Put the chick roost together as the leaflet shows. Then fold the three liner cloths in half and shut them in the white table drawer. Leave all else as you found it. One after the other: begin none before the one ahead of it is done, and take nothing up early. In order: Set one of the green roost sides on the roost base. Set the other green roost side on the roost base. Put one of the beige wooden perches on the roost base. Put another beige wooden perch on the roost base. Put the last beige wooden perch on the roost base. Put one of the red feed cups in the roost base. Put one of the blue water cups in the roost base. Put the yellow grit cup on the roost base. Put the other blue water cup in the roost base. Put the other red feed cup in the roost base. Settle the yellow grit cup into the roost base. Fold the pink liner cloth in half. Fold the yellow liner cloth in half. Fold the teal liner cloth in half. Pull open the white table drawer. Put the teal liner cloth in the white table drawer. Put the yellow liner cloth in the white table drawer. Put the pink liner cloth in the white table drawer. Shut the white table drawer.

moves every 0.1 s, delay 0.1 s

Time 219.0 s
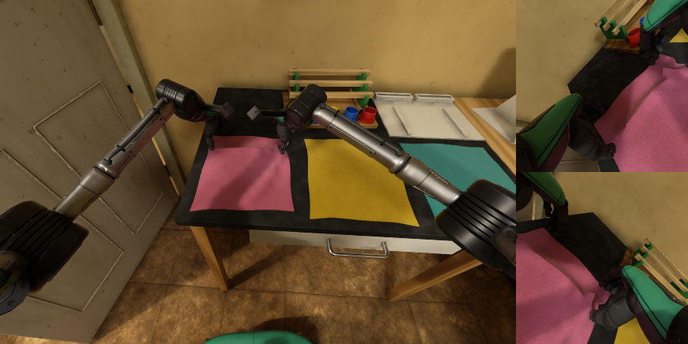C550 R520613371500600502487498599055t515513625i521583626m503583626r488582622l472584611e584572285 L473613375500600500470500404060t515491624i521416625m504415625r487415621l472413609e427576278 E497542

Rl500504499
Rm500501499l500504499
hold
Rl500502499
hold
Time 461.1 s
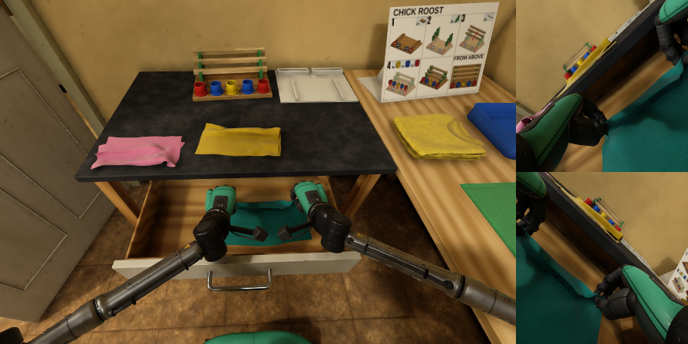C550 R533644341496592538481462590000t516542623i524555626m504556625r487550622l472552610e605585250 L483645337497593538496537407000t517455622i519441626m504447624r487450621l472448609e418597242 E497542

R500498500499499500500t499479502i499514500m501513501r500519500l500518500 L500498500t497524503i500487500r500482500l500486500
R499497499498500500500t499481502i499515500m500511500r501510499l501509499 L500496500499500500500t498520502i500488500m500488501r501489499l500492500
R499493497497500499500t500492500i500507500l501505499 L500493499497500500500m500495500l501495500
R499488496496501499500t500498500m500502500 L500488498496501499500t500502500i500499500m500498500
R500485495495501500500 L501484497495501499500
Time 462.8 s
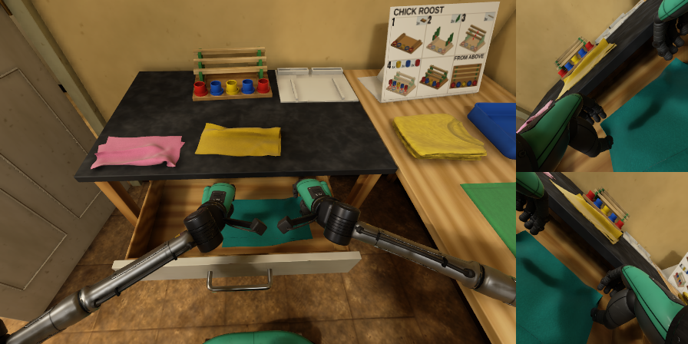C550 R533638333499597524483476595036t515522624i521572625m503574626r488572622l472574609e609580252 L483639331498597524493524403035t515478624i521428626m504428625r488428621l473426610e413594243 E497542

R491511484491500500500 L495510488491500500500
R493512487493500499500m500499500 L496512489493500500500
R497515491 L498515492
R499514495 L499514495499500500500
L500507498
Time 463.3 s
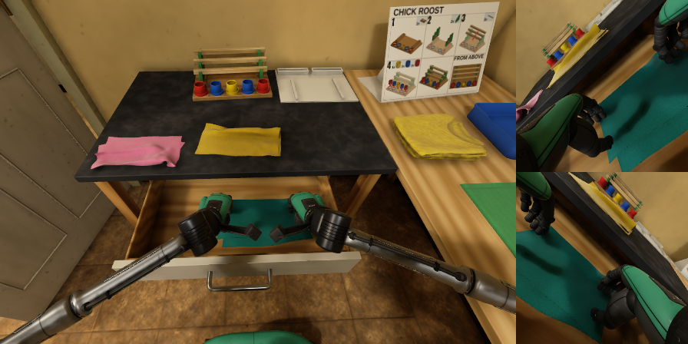C550 R530645326500599512483488598035t515522624i521572625m504572625r488572622l472574609e607582253 L481645325499599512493512401035t515478624i521428626m504428625r488428621l473426610e412594242 E497542

hold
R501503500t501500500 L500504500
hold
R501502500
R501501500t502499501 L499502500t502502501
L499501500t502503501
Rt502498501 Lt502503501
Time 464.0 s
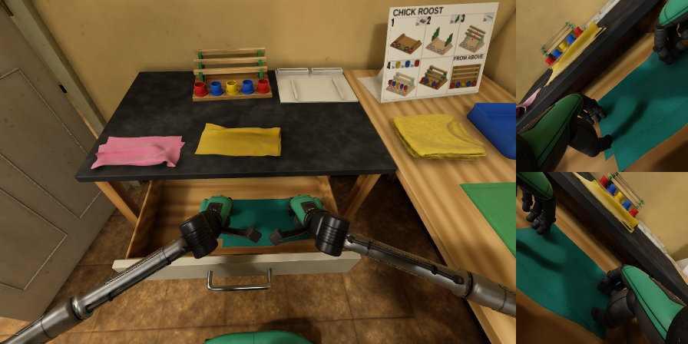C550 R530646325500599512483488598033t515523624i521572625m504572625r488572622l472574609e607583252 L481646324499599512493512401033t514476624i521429626m504428625r488428621l473426610e412594242 E497542

R500501500
R500500500 L500501499
Rt502498500 Lt502503500
hold
Rt501498500
Lt501503501
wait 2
R501501500t500498500 L501501498
R503501500 L503501495t500503500
R505500499 L504501493
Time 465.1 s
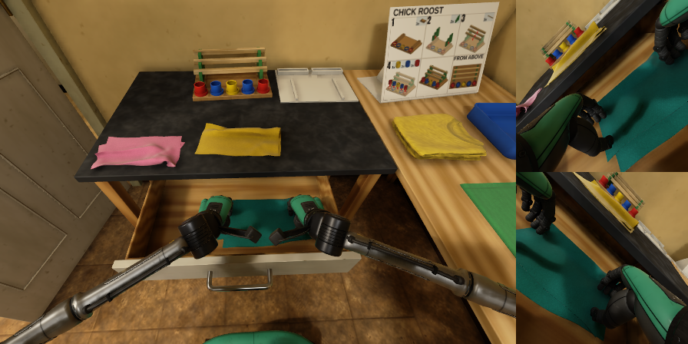C550 R530646325500599512483488598034t516522624i521572625m504572625r488572622l472574609e607583252 L481646324499599512493512401035t516478625i521429626m504428625r488428621l473426610e412594241 E497542

R505500499t499498501 L505501492t500502500
R504501499 L505501493
R504501499t498499501 L505501493
R505501499t498499500 L505501493
R506501499 L505501492
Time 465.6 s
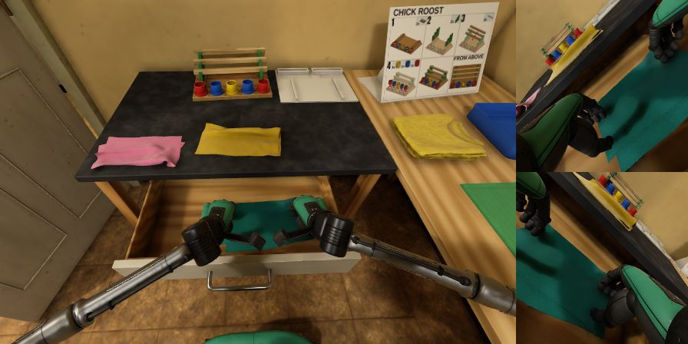C550 R532646325500599512483488598035t516522625i521572625m504572625r488572622l472574609e608582251 L483646321499599512493512401035t515479624i521428626m504428625r488428621l473426610e412595240 E497542

Rt498498500 L504501494
Rt498498500 L503501496t500501500
R501500500
hold
hold
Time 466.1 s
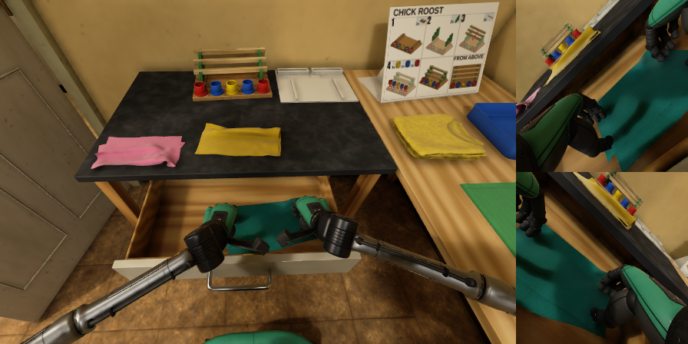C550 R534646324500599512483488598035t515522625i521572625m504572625r488572622l472574609e610581251 L485646318499599512493512401035t515478624i521429626m504428625r488428621l473426610e413596239 E497542

R500488501t499500500r500498500l500498500 L501489502t501499500i500502500m500502500r500502500l500501500
R500475503t500505499i499498500m500499500r500495500l500494500 L500476504t501496500i500503500m500501500r500506500l500506500
R498463506498500500500t501502500i500498500m500498500r500499500l500499500 L497463509498500500500t500498500i500501500m500501500r500501500l500501500
R496458506496500500500t501505499r500496500l500496500 L493457512496500500500
R494454507495500500500t500499500r500502500l500502500 L492454514495500500500e495489522
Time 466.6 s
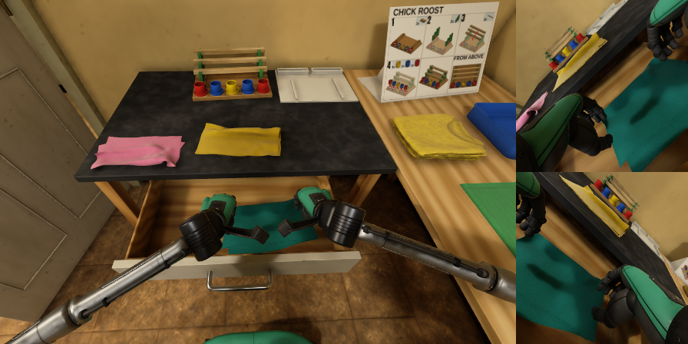C550 R533635326500599511483489598031t515524624i521570625m504570625r488569622l472571609e611578252 L484635321499599510493510401031t515476624i521431626m504429625r488431621l473429610e412595241 E497542

R494455508495500500500t500499500l500502500 L491454515495500500500
R493457515496500500500e495491522 L491457520496501500500
R493461522497501500500 L492461526497501499500
R493463527497501500500 L492463530497501500500
R492466530497501500500 L491466533497502500500
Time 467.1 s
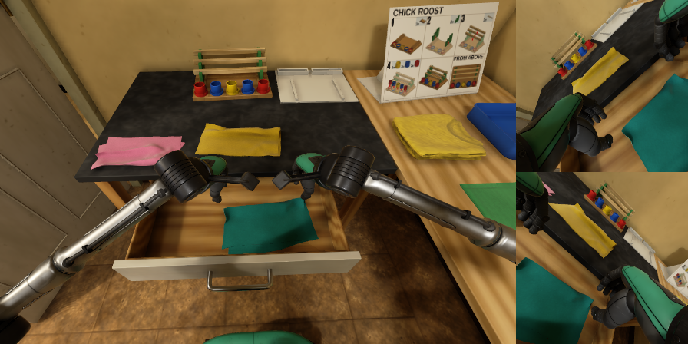C550 R530613333500600504484496599031t515524624i521570625m504570625r488570622l472572609e609574262 L479613331500600503492503400031t515476624i521430626m504430625r488429621l473428610e412589253 E497542

R490477537498502500500 L490477541
R488490545499503500500 L489490549500502500500
R487496550500503500500 L488497555500503500500
R487497551501503500500 L488498557
R487497551501503500500e468492527 L487497559501502500500
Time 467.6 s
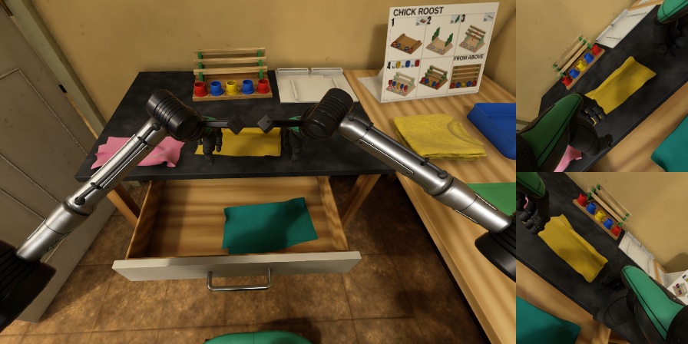C550 R524605354500600500488500599031t515524624i521570625m504570625r488570622l472572609e596574276 L474605354500600500488500401031t515476624i521430626m504430625r488429621l473428610e417583266 E497542

R487497550 L487497559501503500500
R487496550501503500500 L486497558501503500500
R487498549501503500500 L487498555501502500500
R490504543 L490505547
R493511535 L493512539502500500500
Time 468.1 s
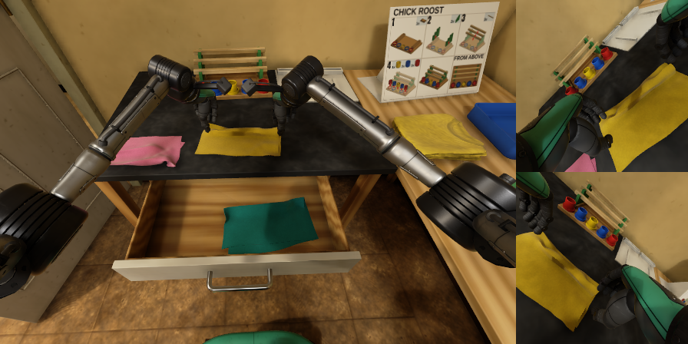C550 R517603379500600500492500600031t515524624i521570625m504570625r488570622l472572609e577568290 L467604383500600499483499401031t515476624i521430626m504430625r488429621l473428610e428571281 E497542

R496514530 L495515533502500500500
R496514528 L496513530
R497510519 L497510521
R499505509
hold
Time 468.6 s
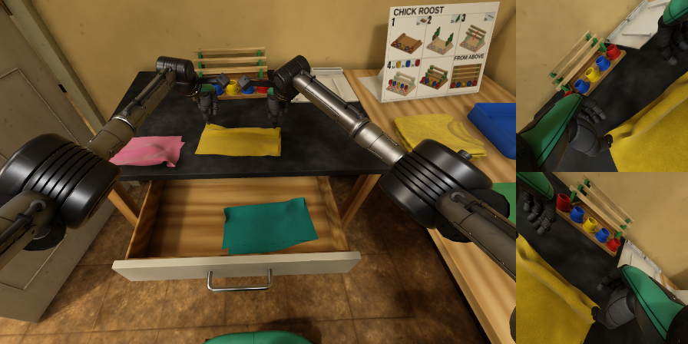C550 R515609392500600500492500600031t515524624i521570625m504570625r488570622l472572609e562563295 L465610397501600500483500401031t515476624i521430626m504430625r488429621l473428610e443558290 E497542

hold
hold
R500504499 L500504499
R499509497 L500508497
R499513496501501500500 L500510495
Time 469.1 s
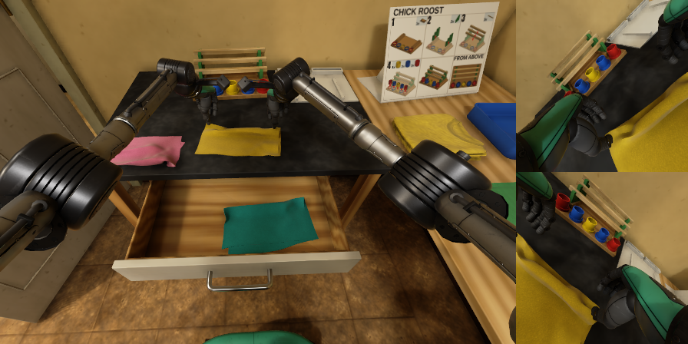C550 R515610392500600501492499600031t515524624i521570625m504570625r488570622l472572609e562563295 L465611397500600501483501401031t515476624i521430626m504430625r488429621l473428610e443558291 E497542

R499513496 L500510494
R500513497 L500512496
R500514498 L500514498
R500512499 L500511499
R500507500 L500506500
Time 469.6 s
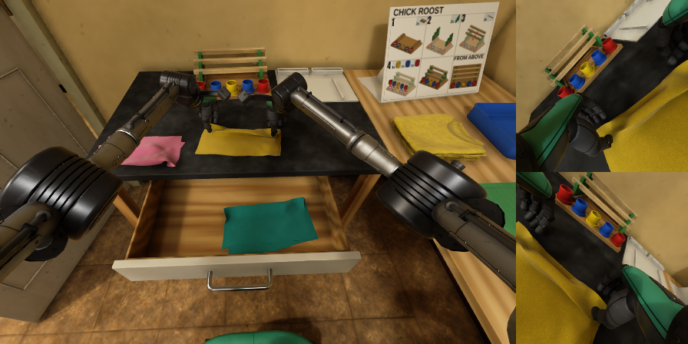C550 R515617391500600502493498600031t515524624i521570625m504570625r488570622l472572609e562566293 L465617395500600501483501401031t515476624i521430626m504430625r488429621l473428610e442562289 E497542

L500504500500500501500
hold
R500503501 L500503500
R500502501t501499501 Lt501501500
hold
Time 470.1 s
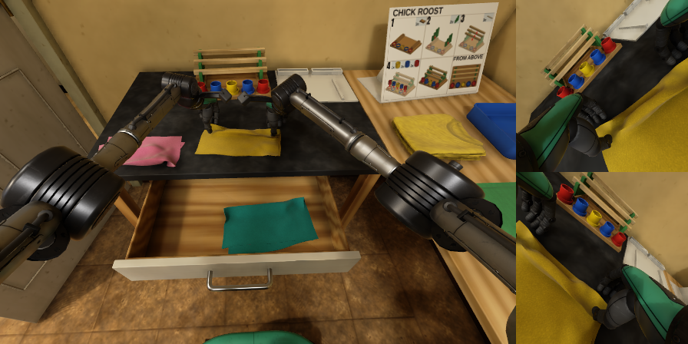C550 R514617391500600502493498600031t514524624i521570625m504570625r488570622l472572609e561566294 L466617396499600501483501401031t514476624i521430626m504430625r488429621l473428610e443562290 E497542

hold
Lt502501501
Rt502500500 Lt502502501
hold
L499502498
R501502500 L498502496
Rt502500500 L498502494
R500501499 L498502493t501503501
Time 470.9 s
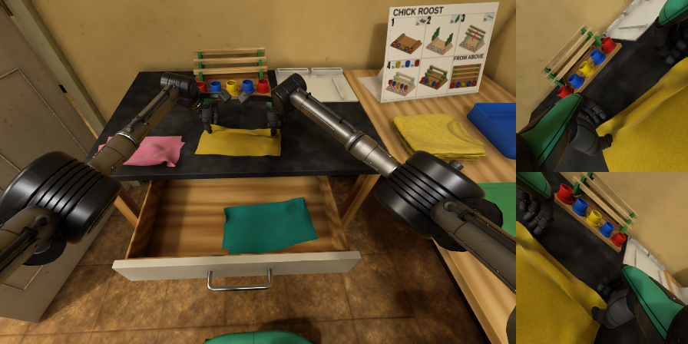C550 R514617391500600502493498600031t515524624i521570625m504570625r488570622l472572609e561566294 L465617395500600501483501401030t516474624i521430626m504430625r488429621l473428610e442563289 E497542

Rt502499500 Lt501504501
L499502497
Lt500506501
Rt502499501
R500501500t501499501m500499500r500499500l500499500 Lt499503501i500502500
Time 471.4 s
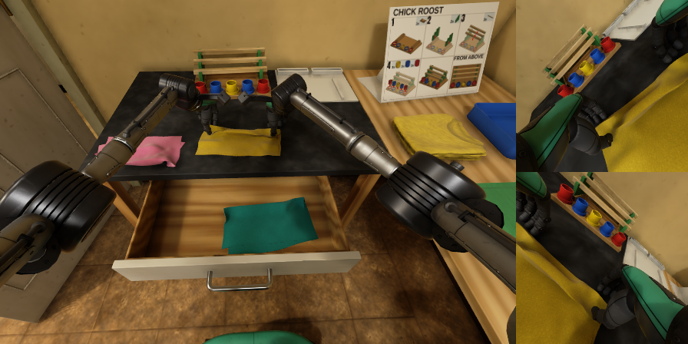C550 R514617391500600502493498600031t515524624i521570625m504570625r488570622l472572609e562566293 L465617393499600501483501401030t516474625i521430626m504430625r488429621l473428610e439566287 E497542

R500501499t500504500i500495500m500495500r500495500l500495500 L499503498501500500500t499496500i500506500m500505500r500504500l500504500
R500501498501500500500t500505500 L498502495t499495500i500506500
Rt500505500i500495500m500495500r500495500l500495500 L498502494501500500500t500495500i500506500m500505500r500504500l500504500
R500501500501500500500t500505500i500496500m500496500r500496500l501496500 Lt499500500i500502500m500502500r500505500l500505500
Rt501508498i499496499m500498499r500494500l501494500 Lt500490497i500508498m500503499r500508500l499508500
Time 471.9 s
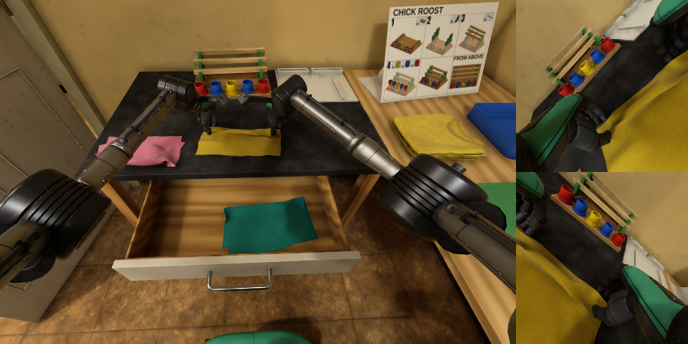C550 R514617391500600503493497600022t515528625i521564625m504564625r488565622l472567609e563567293 L465617392500600503483503401018t516468624i521436626m504435625r488434621l473432610e437568286 E497542

Rt502519494i499490497m500495498r500494500l500494500 Lt501481493i500513496m500506498r500508500l500508500
Rt502524491i499488496m500493497r500495500l500495500 Lt501481493
Rt501515495i500492498m500495499 L499501500t501491497i500506498
Rt500505498i500497499m500498500r500498500l500498500 Lt500498500i500503499m500500501r500502500l500501500
Rt500505499 Lt500499500
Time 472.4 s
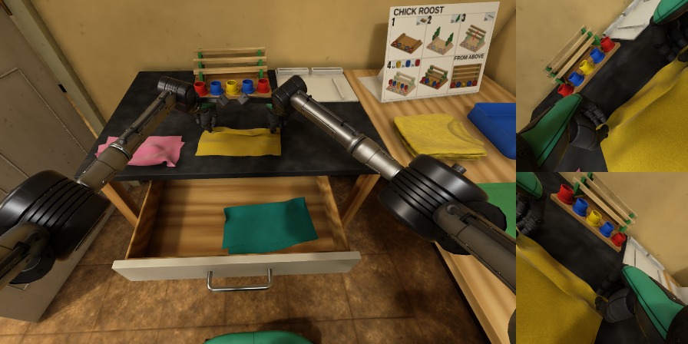C550 R515617390500600503493497600000t516542621i521557624m504559624r488557622l473559609e563567293 L465618391500600503483503401001t516457621i521443624m504440624r488442621l473441610e436568285 E497542

Rt500501500i500498500r500498500l500498500 Lt500501501i500502500r500502500l500502500
Rt499499501i500499500m500499500 Lt500503501
R500500499501500500500t500504499i500496499m500498500r500498500l500498500 L500500499501500500500t500498500i499504499m500502500
R500500498502500500500t501514494i500491497m500495498 L500500498502500500500t501488495i499509496m500505498r500501500l500501500
R500500498502500500500t502520491i499488496m500493498 L500500498502500500500t502479490i499513494m500507497
Ri499487495r500499500l500499500 Li499514495r500501500l499501500
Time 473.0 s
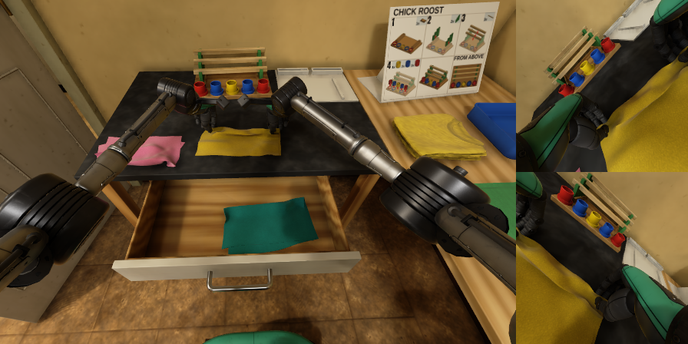C550 R514617390500600505493495600000t516542622i521556624m504557624r488554622l472556609e564568292 L465618391499600505483504402000t516457621i521443624m504442624r488445621l473443610e436569284 E497542

R500500500501500500500t502520490r500499500 L500500499501500499500
Rt502521490i500486495m501493497r500498500l500498500 Lt503481491i499515495r500501500l500501500
Rm501492497 Lt503480491i500516494m501504499r500502500l500502500
hold
Rt502522489i498485494r500499500l500499500 Lr500502500
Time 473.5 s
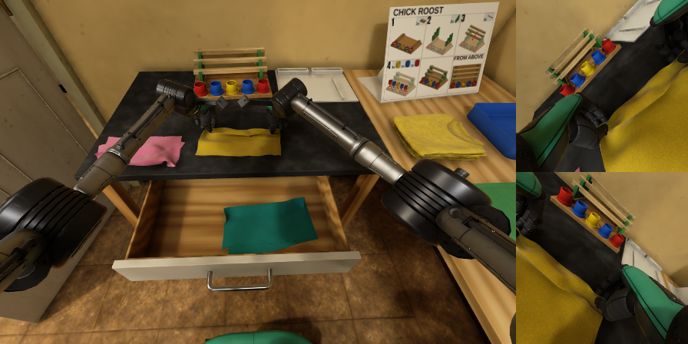C550 R515617390500600506493494600000t517542622i522556625m504556625r488552622l472554609e564569292 L465617391500600506483506402000t516456621i522443625m504445623r488447621l472445610e435571284 E497542

R500499499t502523489r500499500 L500499500t502480490i497517493m500504498l500502500
R500495498 L500495499
R501491497m500492497r500499500l500499500 L500490498
R501485495i500484494 L500485495i500518493
R500481493 L500481493m501504499
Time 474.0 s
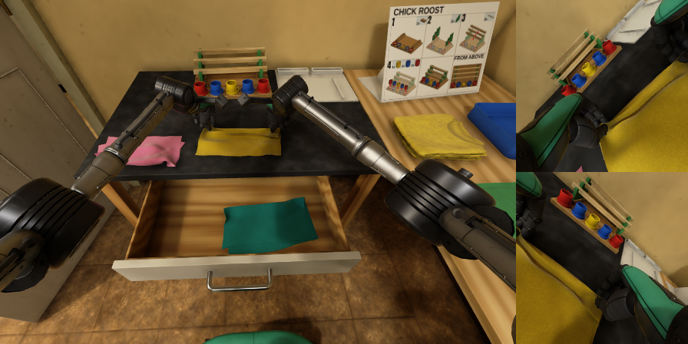C550 R515615389500600506493494600000t516542622i520556625m504555625r488551622l472553609e565569292 L465615390500600506483506402000t515455621i520443625m504445623r488448621l472447610e434571283 E497542

R500480492r500499500 L500480492t503479490
R500483493t503524489l501499500 L501483494r500501500
R501490497 L501491497m500505498
Ri500484493m501492496 Li497518493
R500500500 L500500500l500501500
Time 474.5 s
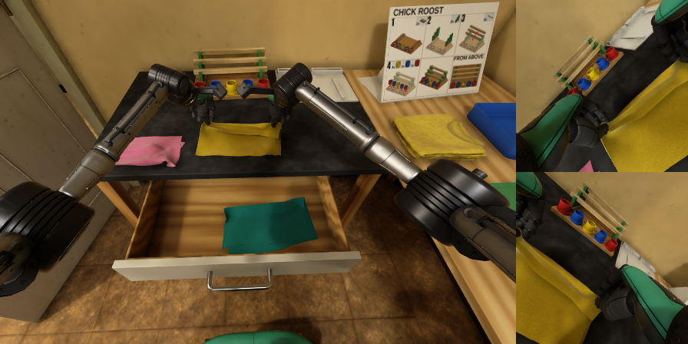C550 R515607387500600506493494600000t516542623i520556625m504555625r488550622l473552609e569568292 L465608388500600506483506402000t516455622i523443626m504446624r488449621l472447610e430571282 E497542

Rt503524488r500499500 Lr500501500
Lt502478489i497518492
Ri501483493
Li498519492
Lm501505498
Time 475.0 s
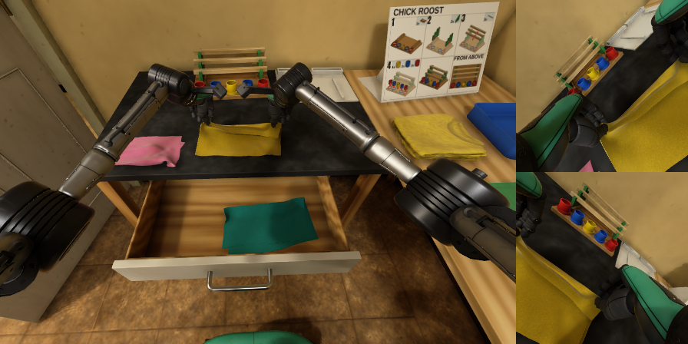C550 R515607386500600506493494600000t517542623i522556625m505555625r488549622l473552609e569568292 L465608388500600506483506402000t515455622i520443626m504446624r488450621l472448610e430571282 E497542

hold
hold
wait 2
R500490493500499500500 L500490492500499500500
R500481486 L501481485
R501476481500499500500 L500475481500499500500
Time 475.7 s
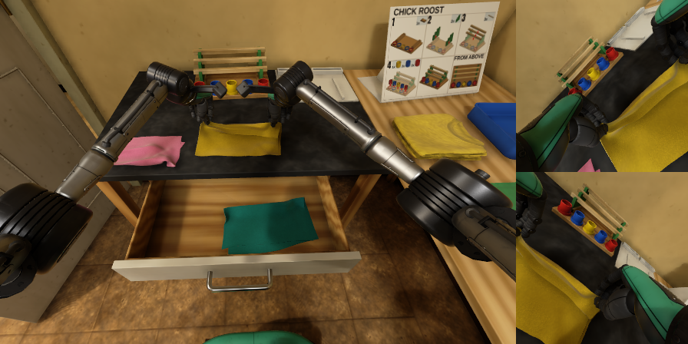C550 R515605385500600506492494600000t517542623i523556626m505555625r488549622l473552609e570568291 L465605385500600506484506401000t515455622i520443626m504446624r488450621l472448610e430571281 E497542

R501477480499498499500 L500475481499499500500
R501477482 L500476482
R500476482499498500500 L500477482499499500500
R501475478498498500500e513494499 L500475478498498501500
R501474474497498500500 L501472472497498501500
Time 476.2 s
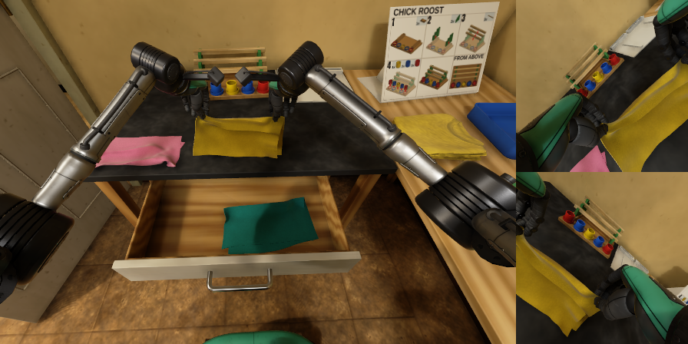C550 R515593375500600505489495599000t517542623i523556626m505555625r488549622l473552609e576568290 L465593376500600505486505401000t515455622i520443626m504446624r488450621l472448610e424573279 E497542

R501473472497498500500 L501471468497498500500
R500474470497498500500 L501473466497498500500
R500479465495498500500 L500480462495498500500
R500486459494498500500 L501488457494499500500e486503491
R501492457493498500500 L501492454493498500500
